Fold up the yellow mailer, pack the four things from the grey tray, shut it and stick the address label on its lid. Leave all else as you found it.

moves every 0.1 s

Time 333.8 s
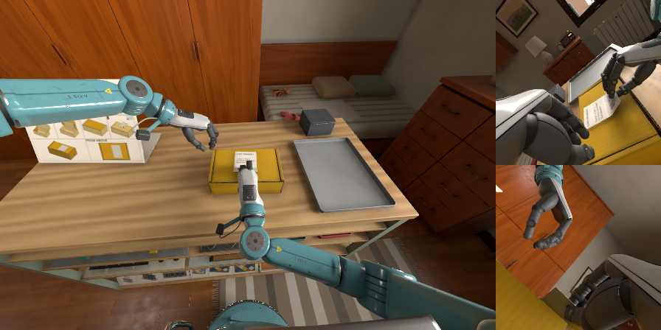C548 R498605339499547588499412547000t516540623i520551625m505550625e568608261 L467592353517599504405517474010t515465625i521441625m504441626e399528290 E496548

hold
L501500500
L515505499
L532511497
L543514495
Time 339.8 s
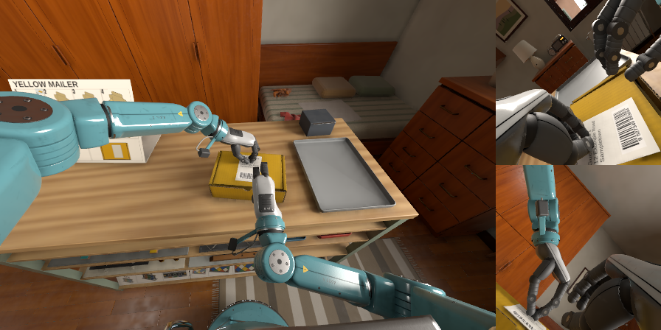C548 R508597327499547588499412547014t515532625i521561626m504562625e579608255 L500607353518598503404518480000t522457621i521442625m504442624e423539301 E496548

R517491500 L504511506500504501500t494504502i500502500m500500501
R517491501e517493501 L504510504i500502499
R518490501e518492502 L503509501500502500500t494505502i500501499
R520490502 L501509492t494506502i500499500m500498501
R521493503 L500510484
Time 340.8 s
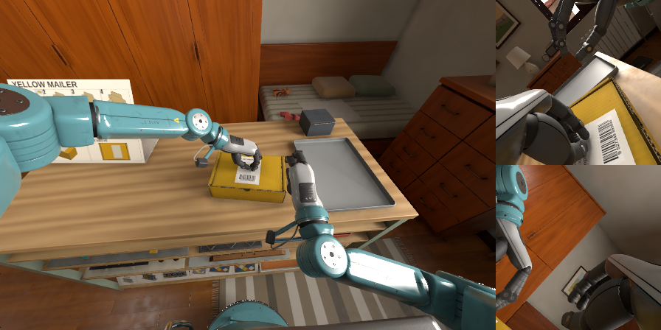C548 R529587327499547588499412547014t515532625i521561626m504562625e599600253 L501607342518598504403518485000t512456620i521442625m504441624e418535299 E496548

R521492502 L497509474t504503502i500503499m500501500
R521492502 L497509475i500503499m500501500
R518494502 L497509477t503505502i500501500
R511496501 L497508484t502507503i500499501m500499501
Lt502508503
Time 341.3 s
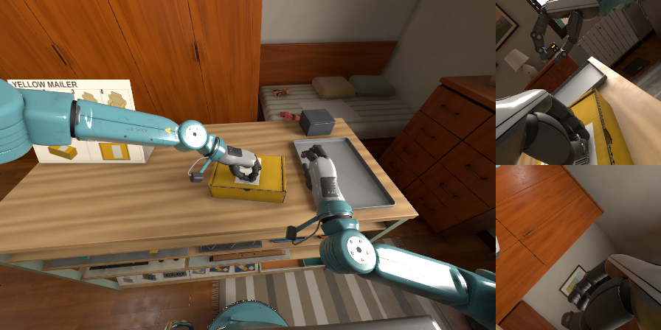C548 R538583327499547588499412547014t515532625i521561626m504562625e609592252 L499608332518598504403518485000t513455621i521444625m504443624e414530297 E496548

Lt502509503i500498500
Li500498500m500498501
hold
Lt502510504
R500501500
R500500499
hold
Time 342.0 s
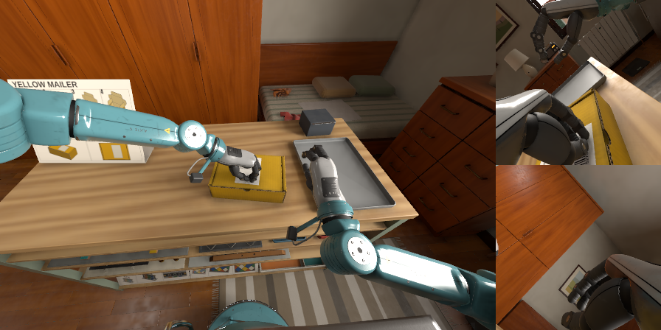C548 R538583327499547588500412547014t515532625i521561626m504562625e609592252 L499608332518598503403518485000t513455621i521442625m504442624e414530297 E496548

Li500499501
hold
Ri500501500
Rt500494500i500506500m500505501 L497501497t502514504i500496501m500495502
Rt500488500i500512500m500511501 L493489497t501525504i500485501m500488501
Rt500484500i500516500m500515500 L485478500t501532503i500475500m500477501
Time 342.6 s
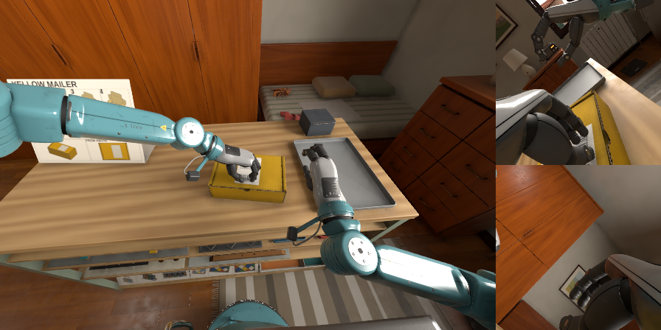C548 R538583327499547588499412547030t515524625i521570626m504570626e609592252 L497605331517599502403517485024t515472625i521432626m504434626e413528296 E496548

R500500500t500482500i500517500m500516500 L477472503t500528500i500477499m500475499
Rt500484500i500515500m500516500 L470473503i500485499
L463475504m500492499
L459476505
L459475505
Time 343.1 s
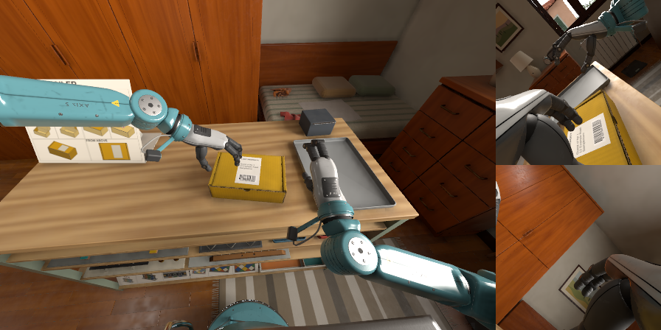C548 R538583327499547588499412547067t515506625i521587626m504588626e609592252 L479591334517598502403517485067t515494624i521412626m504412625e399522288 E496548

L459475505
L459476505
L469482504
L486492502
hold
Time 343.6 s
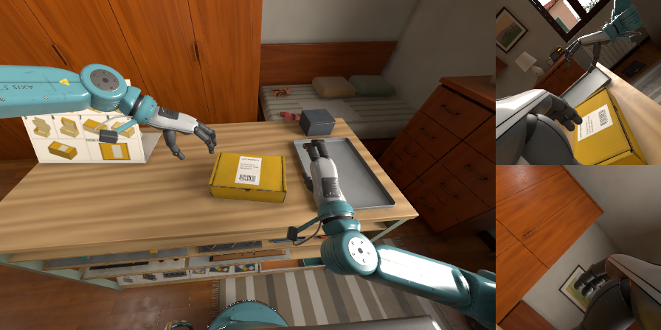C548 R538583327499547588499412547067t515506625i521587626m504588626e609592252 L464582336517598502403517485067t515494624i521412626m504412625e389520280 E496548

hold
hold
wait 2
R500500499
hold
hold
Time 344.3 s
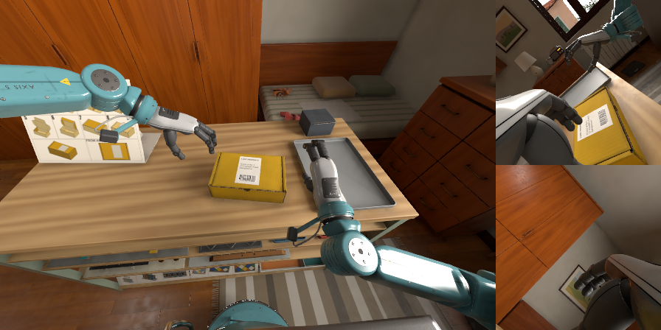C548 R538583327499547588499412547067t515506625i521587626m504588626e609592252 L465582336517599502403517485067t515494624i521412626m504412625e389520281 E496548

hold
hold
hold
hold
hold
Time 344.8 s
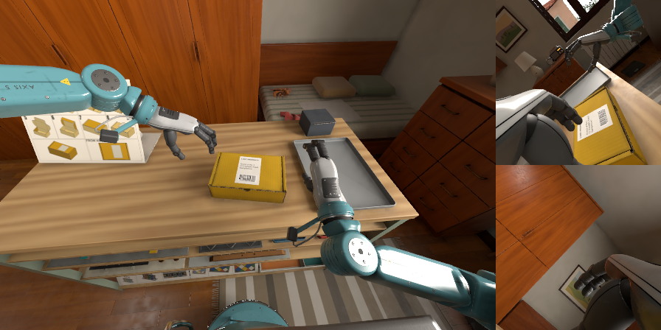C548 R538583327499547588499412547067t515506625i521587626m504588626e609592252 L465582336517599502403517485067t515494624i521412626m504412625e389520281 E496548

hold
hold
hold
hold
hold
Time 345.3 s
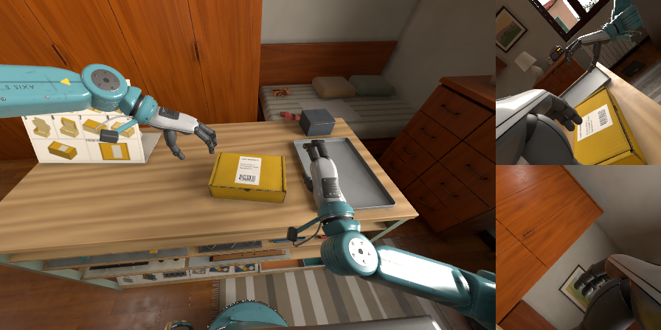C548 R538583327499547588499412547067t515506625i521587626m504588626e609592252 L465582336517599502403517485067t515494624i521412626m504412625e389520281 E496548

done
